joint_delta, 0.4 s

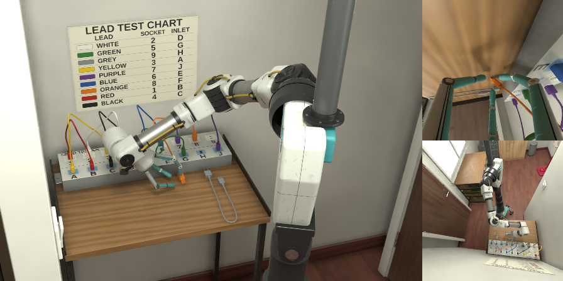R joints 48 49 -79 79 63 -108 130, 393 -513 857, -55 -41 -72, 1 -87 49, 38, tips 0 -25 199, 22 12 200, -22 13 200. Torso joints 519. Base. Camera 101 1110 2116, 8 -83 -56, -99 -12 3

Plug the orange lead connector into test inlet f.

R485528508524497526504484t500508498i490494497m511494497 B500500500
